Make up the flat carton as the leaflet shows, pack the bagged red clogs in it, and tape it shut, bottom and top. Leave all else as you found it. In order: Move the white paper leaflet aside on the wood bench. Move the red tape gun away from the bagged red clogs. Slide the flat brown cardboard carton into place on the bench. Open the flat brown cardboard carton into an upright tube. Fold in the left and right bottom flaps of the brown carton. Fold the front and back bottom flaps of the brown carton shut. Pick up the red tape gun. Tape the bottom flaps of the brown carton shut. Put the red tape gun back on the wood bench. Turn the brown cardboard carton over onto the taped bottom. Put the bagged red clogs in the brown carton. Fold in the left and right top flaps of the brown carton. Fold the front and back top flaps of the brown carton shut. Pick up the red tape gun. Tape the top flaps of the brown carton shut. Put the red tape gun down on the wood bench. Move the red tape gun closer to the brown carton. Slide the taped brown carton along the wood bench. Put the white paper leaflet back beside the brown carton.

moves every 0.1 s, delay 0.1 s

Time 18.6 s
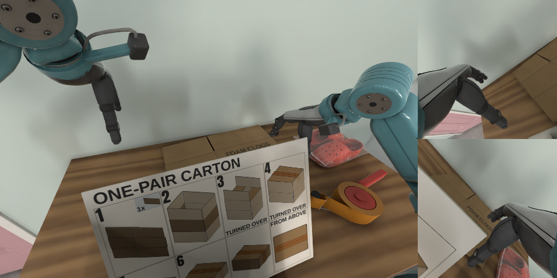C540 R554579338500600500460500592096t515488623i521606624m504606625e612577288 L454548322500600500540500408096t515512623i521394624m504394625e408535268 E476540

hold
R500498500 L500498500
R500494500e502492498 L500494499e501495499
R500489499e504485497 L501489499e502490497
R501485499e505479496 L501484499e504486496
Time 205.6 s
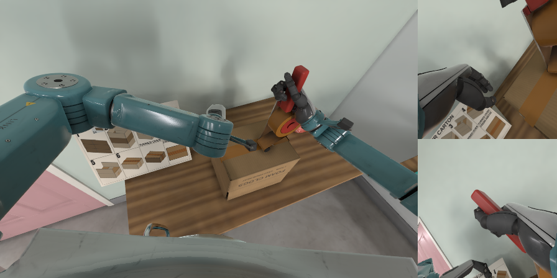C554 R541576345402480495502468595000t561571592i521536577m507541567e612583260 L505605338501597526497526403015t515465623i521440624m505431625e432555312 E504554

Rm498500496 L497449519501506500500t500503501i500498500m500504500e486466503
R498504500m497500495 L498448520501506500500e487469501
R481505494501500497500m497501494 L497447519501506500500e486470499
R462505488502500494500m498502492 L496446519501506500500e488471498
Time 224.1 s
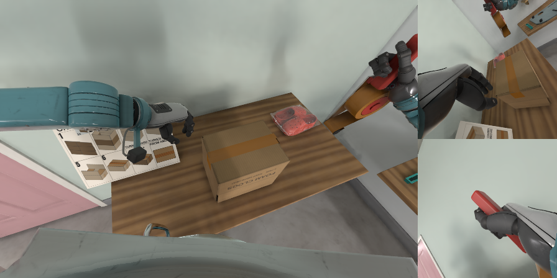C554 R600559350403477498507465593000t559571593i521536577m505538565e619566263 L482593320511599510428514432021t515471625i521435626m504435625e384548291 E504554

B518442506
R501500500 L501500500 B519439506
B520437507
B521435507
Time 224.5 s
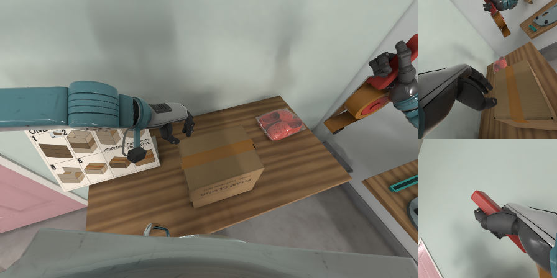C554 R600559350403476498507465593000t559571593i521536577m505538565e618566262 L482593320510599510428514432021t515471625i521435626m504435625e382548290 E504554

B521435507
B520436506
B519438506
B519441506
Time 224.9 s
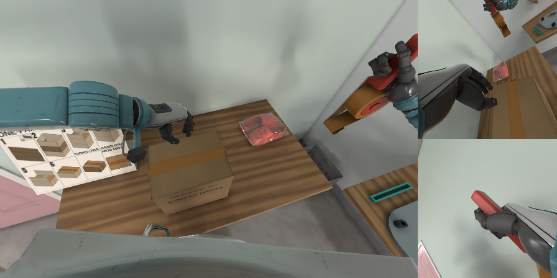C554 R600559350403476498507465593000t559571593i521536577m505538565e618566262 L481593320510599510428514432021t515471625i521435626m504435625e382548290 E504554

B517446506
B515452505
B513458504
B511465504
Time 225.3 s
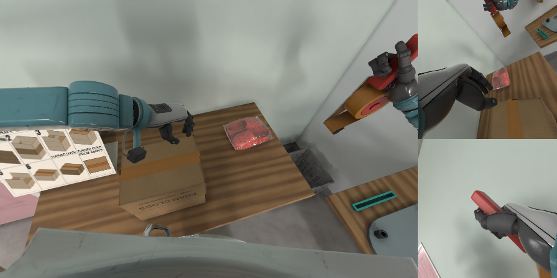C554 R600560350403476498507465593000t559571593i521536577m505538565e619566263 L481593320510599510428514432021t515471625i521435626m504435625e383548290 E504554

B509473503
B506481502
B503490501
hold
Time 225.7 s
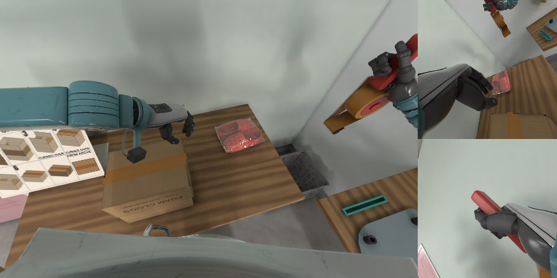C554 R600560350403476498507465593000t559571593i521536577m505538565e620566263 L481593320510599510428514432021t515471625i521435626m504435625e385548290 E504554

hold
hold
hold
hold
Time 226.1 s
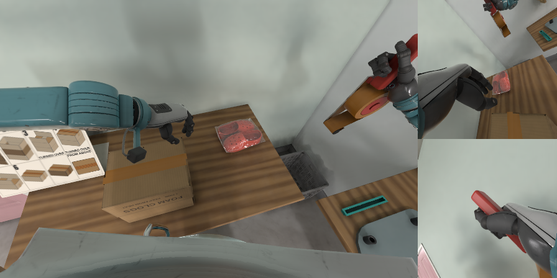C554 R600559350403477498507465593000t559571593i521536577m505538565e622566264 L482593320511599510428514432021t515471625i521435626m504435625e386548291 E504554

hold
hold
hold
hold
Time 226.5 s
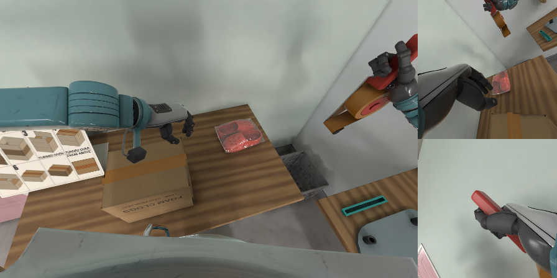C554 R600559350403476498507465593000t559571593i521536577m505538565e622566264 L482593320510599510428514432021t515471625i521435626m504435625e386548291 E504554

hold
R500501500 L500502500e499507499
R499508500e500510500 L500508500e501525498
R499516500e500520499 L500517500e502542497
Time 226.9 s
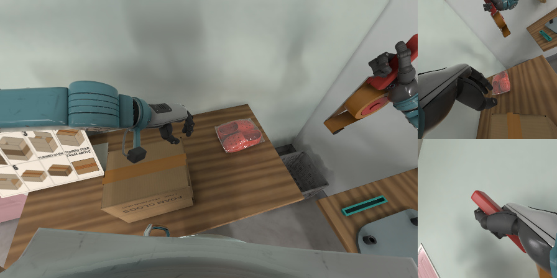C554 R600559350403477498507465593000t559571593i521536577m505538565e621565264 L482593321511599510428514432021t515471625i521435626m504435625e386548291 E504554

R499523500e500525499 L500524500e502549496
R500525500e500525500 L500526500e503548495
R500523500e501523500 L500524499e504544496
R500517499e503521498 L499518499e504540498
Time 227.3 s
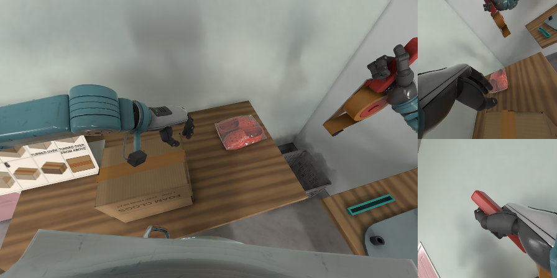C554 R600561349403477498507465593000t559571593i521536577m505538565e621567262 L482595319511599509428514432021t515471625i521435626m504435625e387558288 E504554

R500508499e504513497 L499509499e505531498
L500502500e504517499
hold
hold
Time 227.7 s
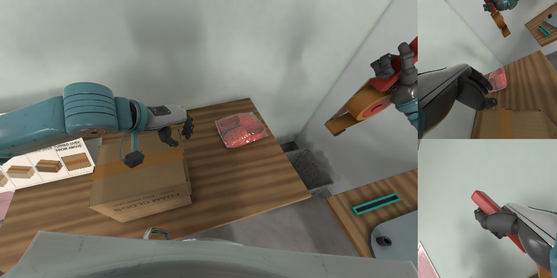C554 R600559347403476498507465593000t559571593i521536577m505538565e622568261 L481593318511599510428514432021t515471625i521435626m504435625e388566286 E504554

hold
R496499513503510494500
R492500526507519488500
R491503531508523484500
